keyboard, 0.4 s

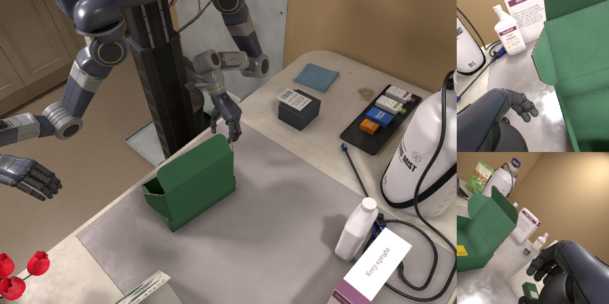R -502 719 507, 45 88 -13, 85 -47 -24, 31, tips 15 24 125, 21 70 126, 4 69 125, -13 70 121, -28 72 109. L -70 840 781, -21 95 -21, -77 -3 64, 54, tips 15 -13 125, 24 -81 126, 6 -81 126, -10 -41 66, -22 -39 59. Base. Camera 1719, -5 76 64, 100 6 0

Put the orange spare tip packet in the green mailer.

L> d87 f2 w27 i1 q11
